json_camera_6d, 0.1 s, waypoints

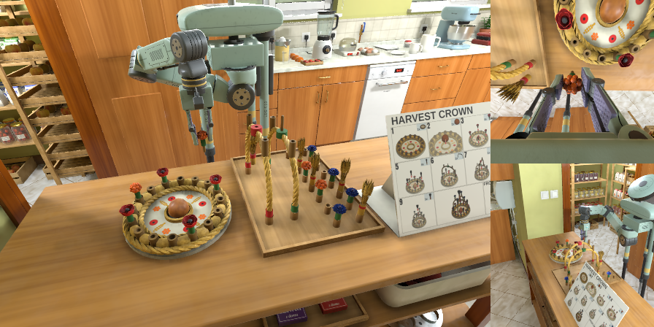R -127 -82 777, 4 83 55, -97 16 -17, 30. Base. Camera 522, -4 -84 -54
{"arm": {"position": [-0.127, -0.082, 0.777], "rotation": [0.228, 0.531, -0.816, -0.973, 0.160, -0.167], "gripper": 0.030}, "base": [0.000, 0.000, 0.000]}

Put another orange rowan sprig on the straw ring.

{"arm": {"position": [-0.142, -0.066, 0.765], "rotation": [0.225, 0.520, -0.824, -0.974, 0.151, -0.170], "gripper": 0.025}, "base": [0.000, 0.000, 0.000]}
